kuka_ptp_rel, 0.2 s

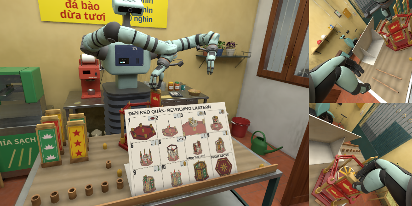R joints 109 11 -95 75 -136 131 -80, 439 36 283, 2 -3 -100, 40 -92 4, 7, tips 13 29 105, 18 48 105, 4 49 105. L joints 36 103 -29 114 124 -62 13, 410 367 350, 0 0 -100, -87 50 0, 29, tips 12 -19 104, 17 -60 106, 3 -60 105. Torso joints 454. Base. Camera 1237 -321 510, -87 38 -33, 39 92 3

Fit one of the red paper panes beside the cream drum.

R: PTP_REL {A1 -0.55, A2 -0.32, A3 -0.14, A4 -0.07, A5 -0.17, A6 -0.36, A7 0.54}
R: GRIP(0.0)
L: GRIP(29.0)
